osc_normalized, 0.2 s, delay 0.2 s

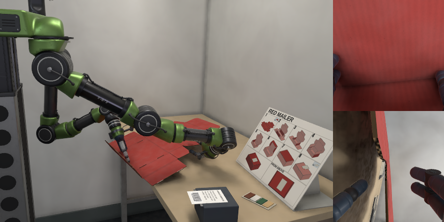R 662 -124 79, -38 92 -12, -28 1 96, 58, tips 0 -37 145, 12 37 147, -12 38 147. L 382 36 5, 31 0 -95, -7 -100 -2, 126, tips 0 75 145, 12 -74 147, -12 -74 147. Base. Camera 104 -1275 553, 34 91 -24, 94 -35 2

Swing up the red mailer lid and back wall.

[-0.009, 0.038, -0.003, 0.000, 0.000, 0.000, 0.19, 0.000, -0.036, 0.006, 0.000, 0.020, 0.005, 0.000, 0.015, 0.006, 0.000, 0.000, 0.000, 0.000, 0.000, 0.000, -1.00, 0.000, 0.000, 0.000, 0.000, 0.000, 0.000, 0.000, 0.000, 0.000, 0.000, 0.000, 0.000]
